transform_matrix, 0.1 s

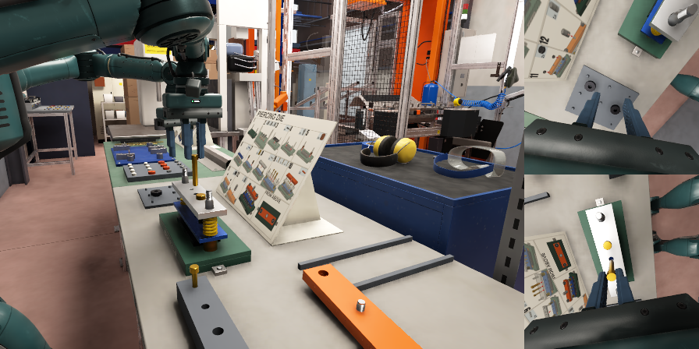R 446 -2 200, 0 0 -100, -100 1 0, 16. L 476 245 157, 0 0 -100, -97 -25 0, 40. Base. Camera 258 -681 337, 44 86 -25, 89 -45 1
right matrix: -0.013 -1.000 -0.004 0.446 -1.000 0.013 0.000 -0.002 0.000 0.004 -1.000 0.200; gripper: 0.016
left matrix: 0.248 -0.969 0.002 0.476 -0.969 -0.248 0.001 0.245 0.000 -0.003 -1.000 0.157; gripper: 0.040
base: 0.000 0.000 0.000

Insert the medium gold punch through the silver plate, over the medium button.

right matrix: -0.012 -1.000 -0.004 0.446 -1.000 0.012 0.002 -0.003 -0.002 0.004 -1.000 0.192; gripper: 0.006
left matrix: 0.248 -0.969 0.002 0.475 -0.969 -0.248 0.001 0.245 0.000 -0.002 -1.000 0.157
